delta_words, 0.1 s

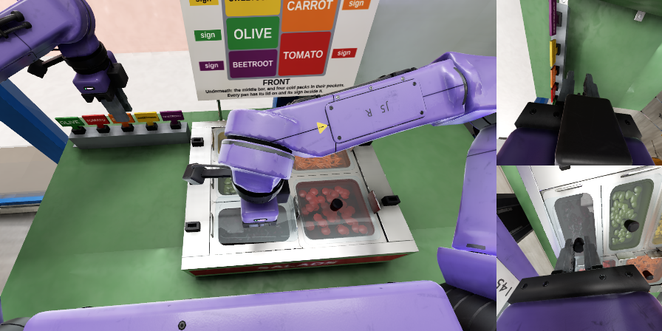R 14 407 150, 1 100 0, -7 0 100, 21. L -291 386 388, 0 100 1, 7 1 -100, 21. Base. Head -4 58. Camera 1358, 0 85 53, 100 0 0

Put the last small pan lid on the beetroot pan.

R left 4 down 14 near 1 tipleft 1 close 21 L right 1 B500500500 E500500
